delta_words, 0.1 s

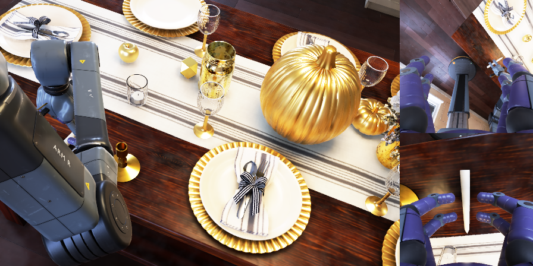R -253 864 631, 0 100 -1, -89 0 45, 40, tips 22 -30 156, 22 29 156, -22 29 156, -22 -30 156. L -611 332 708, 0 100 0, 91 0 41, 151, tips 22 88 176, 22 -88 176, -22 -88 176, -22 88 176. Camera 900, 10 79 61, 99 -12 0

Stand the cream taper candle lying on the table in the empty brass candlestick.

R down 5 near 1 close 5t500504500i500496500m500497500r500504500 L right 0
